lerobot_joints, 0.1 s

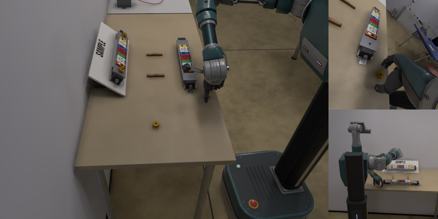R joints 87 31 -119 115 -93 99 20, 363 -147 22, 0 0 -100, -41 -91 0, 62, tips 15 8 124, 24 85 126, 6 85 125, -10 40 66, -21 40 59. Torso joints 638. Base. Camera 670 647 744, -11 -70 -70, -99 14 2
{"j1.pos": 87.0, "j2.pos": 31.3, "j3.pos": -118.7, "j4.pos": 114.5, "j5.pos": -93.0, "j6.pos": 99.0, "j7.pos": 20.1, "grip.pos": 65, "thumb_x.pos": 14.9, "thumb_y.pos": 7.6, "thumb_z.pos": 124.4, "index_x.pos": 23.8, "index_y.pos": 85.0, "index_z.pos": 125.6, "middle_x.pos": 6.1, "middle_y.pos": 84.8, "middle_z.pos": 125.4, "ring_x.pos": -9.8, "ring_y.pos": 40.4, "ring_z.pos": 66.2, "little_x.pos": -21.1, "little_y.pos": 39.5, "little_z.pos": 59.2, "t1.pos": 637.9, "forward.pos": 0.0, "left.pos": 0.0, "turn_left.pos": 0.0}

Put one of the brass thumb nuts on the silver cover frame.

{"j1.pos": 86.6, "j2.pos": 31.2, "j3.pos": -118.9, "j4.pos": 114.2, "j5.pos": -93.6, "j6.pos": 98.6, "j7.pos": 20.1, "grip.pos": 48, "thumb_x.pos": 14.9, "thumb_y.pos": 16.1, "thumb_z.pos": 124.4, "index_x.pos": 23.8, "index_y.pos": 79.0, "index_z.pos": 125.5, "middle_x.pos": 6.1, "middle_y.pos": 78.4, "middle_z.pos": 125.4, "ring_x.pos": -9.9, "ring_y.pos": 40.3, "ring_z.pos": 65.4, "little_x.pos": -20.9, "little_y.pos": 39.6, "little_z.pos": 59.3, "t1.pos": 638.0, "forward.pos": 0.0, "left.pos": 0.1, "turn_left.pos": 0.0}
